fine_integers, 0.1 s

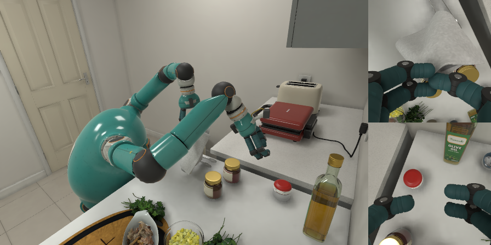R 599 -432 231, 55 -20 -81, -42 -91 -6, 32, tips 0 -25 130, 12 24 131, -12 24 131. L 399 -179 217, 9 -10 -99, 99 12 7, 0, tips 0 7 129, 12 -3 130, -12 1 129. Camera 304 -970 614, 6 90 -43, 99 -10 -7
59881,-43189,23066,28514,-6516,9326,3203,0,-2539,12961,1152,2368,13102,-1151,2380,13081,39861,-17903,21750,20008,22447,-309,0,0,746,12889,1151,-258,12965,-1152,104,12864

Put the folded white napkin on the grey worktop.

59882,-43169,23078,28511,-6514,9325,3170,0,-2531,12963,1152,2378,13094,-1151,2443,13110,43247,-15288,23029,18697,22924,-46,0,0,124,12457,1151,341,12667,-1151,369,12722
